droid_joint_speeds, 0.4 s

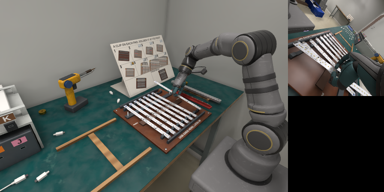R joints 6 22 -21 95 40 86 -128, 431 -57 50, 0 0 -100, -1 100 0, 5, tips 14 27 90, 15 50 92, 5 38 53. Torso joints 378. Base. Camera 61 520 450, 62 -59 -52, -68 -74 2

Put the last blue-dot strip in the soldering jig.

[0.03, 0.06, 0.00, 0.02, 0.01, -0.04, -0.07, 1.00, 0.000, 0.000, 0.000, 0.000, 0.000, 0.000, 0.000, 0.000, 0.000, 0.000, 0.000, 0.000, 0.000]
